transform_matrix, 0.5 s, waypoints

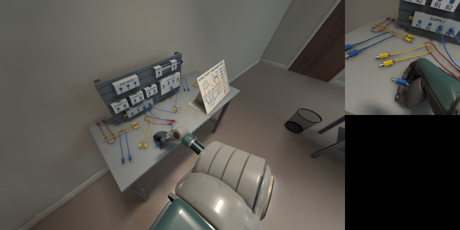R 407 -273 756, 8 44 -90, 98 -17 0, 6, tips 18 32 106, 18 62 107, 6 43 74, -10 41 66, -21 39 60. Base. Head -50 48. Camera 101 -64 1447, 43 -51 -74, -77 -64 0
matrix: 0.153 0.985 0.081 0.407 0.883 -0.173 0.435 -0.273 0.443 0.005 -0.897 0.756; gripper: 0.006; thumb: 0.018 0.032 0.106; index: 0.018 0.062 0.107; middle: 0.006 0.043 0.074; ring: -0.010 0.041 0.066; little: -0.021 0.039 0.060
base: 0.000 0.000 0.000
head: -0.874 0.836

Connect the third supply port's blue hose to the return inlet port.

matrix: 0.158 0.985 0.072 0.406 0.886 -0.174 0.430 -0.272 0.436 -0.004 -0.900 0.754; gripper: 0.000; thumb: 0.018 0.040 0.102; index: 0.019 0.052 0.103; middle: 0.006 0.043 0.071; ring: -0.010 0.041 0.063; little: -0.020 0.039 0.057
base: 0.000 0.000 0.001
head: -0.872 0.837
